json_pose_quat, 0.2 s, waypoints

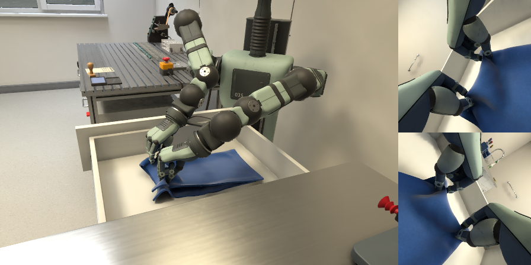R 608 -136 807, 16 -16 -97, 92 -33 20, 0, tips 12 37 104, 13 51 105, 6 38 53, -8 36 47. L 670 -69 808, 15 -17 -97, -33 92 -21, 0, tips 12 -37 104, 13 -51 105, 6 -38 53, -8 -36 47. Camera 1155 200 1221, -83 -32 -45, -38 92 4
{"right": {"position": [0.608, -0.136, 0.807], "rotation": [0.112, 0.815, 0.569, 0.019], "gripper": 0.000, "thumb": [0.012, 0.037, 0.104], "index": [0.013, 0.051, 0.105], "middle": [0.006, 0.038, 0.053], "ring": [-0.008, 0.036, 0.047]}, "left": {"position": [0.670, -0.069, 0.808], "rotation": [0.062, -0.173, 0.978, -0.096], "gripper": 0.000, "thumb": [0.012, -0.037, 0.104], "index": [0.013, -0.051, 0.105], "middle": [0.006, -0.038, 0.053], "ring": [-0.008, -0.036, 0.047]}}

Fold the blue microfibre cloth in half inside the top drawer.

{"right": {"position": [0.611, -0.140, 0.800], "rotation": [0.114, 0.815, 0.568, 0.021], "thumb": [0.016, 0.059, 0.092], "index": [0.018, 0.027, 0.093], "middle": [0.006, 0.038, 0.055], "ring": [-0.008, 0.036, 0.049]}, "left": {"position": [0.675, -0.073, 0.800], "rotation": [0.066, -0.173, 0.978, -0.098], "thumb": [0.016, -0.058, 0.092], "index": [0.018, -0.026, 0.092], "middle": [0.006, -0.038, 0.055], "ring": [-0.008, -0.036, 0.049]}}
